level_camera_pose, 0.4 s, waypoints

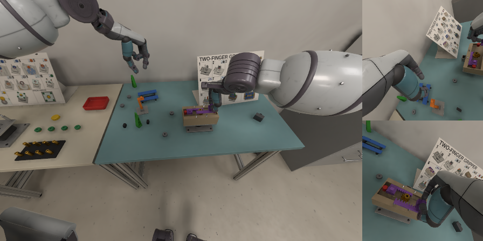R 150 404 420, 0 100 -4, 2 4 100, 4, tips 24 40 134, 28 72 136, 9 56 78. L -180 261 517, 0 100 0, -59 0 -80, 14, tips 21 -34 153, 23 -82 154, 8 -55 93. Base. Head 11 51. Camera 560, 0 77 63, 100 0 0
R537601355500600496502504600004t500500500i500500500m500500500 L455565379500600500441500420014t500500500i500500500m500500500 B500500500 E500500

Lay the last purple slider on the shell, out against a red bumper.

R539607360500600497502503600000t502513494i502489494 Li500501500m501501499 E499499
